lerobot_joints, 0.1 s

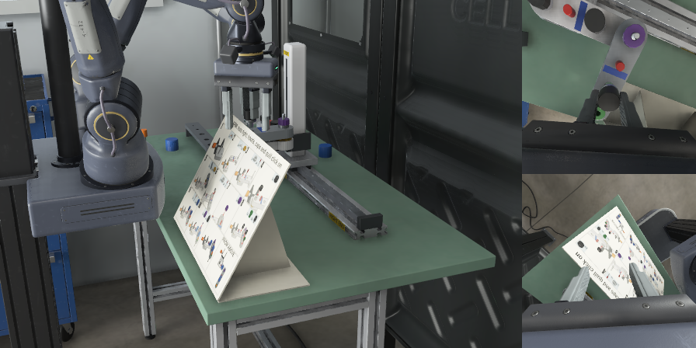R joints 13 -10 -11 110 -21 73 103, 284 -401 331, 0 0 -100, -84 54 1, 60. L joints -30 37 4 97 -24 60 64, 421 1 240, 1 2 -100, 27 -96 -1, 30. Torso joints 581. Base. Camera -81 -1532 664, 31 89 -34, 94 -33 -2
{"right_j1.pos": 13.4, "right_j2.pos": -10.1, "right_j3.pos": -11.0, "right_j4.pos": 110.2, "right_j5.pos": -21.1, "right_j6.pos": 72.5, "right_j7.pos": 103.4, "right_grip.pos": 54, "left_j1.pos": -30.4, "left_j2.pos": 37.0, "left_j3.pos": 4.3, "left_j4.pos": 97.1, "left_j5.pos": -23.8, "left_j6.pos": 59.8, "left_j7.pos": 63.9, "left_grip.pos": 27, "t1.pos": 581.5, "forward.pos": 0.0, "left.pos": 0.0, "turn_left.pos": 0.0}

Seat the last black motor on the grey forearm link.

{"right_j1.pos": 13.4, "right_j2.pos": -10.1, "right_j3.pos": -11.0, "right_j4.pos": 110.2, "right_j5.pos": -21.1, "right_j6.pos": 72.5, "right_j7.pos": 103.4, "right_grip.pos": 54, "left_j1.pos": -30.3, "left_j2.pos": 37.3, "left_j3.pos": 4.3, "left_j4.pos": 97.1, "left_j5.pos": -23.8, "left_j6.pos": 59.3, "left_j7.pos": 63.9, "left_grip.pos": 17, "t1.pos": 581.5, "forward.pos": -0.2, "left.pos": -0.1, "turn_left.pos": 0.0}
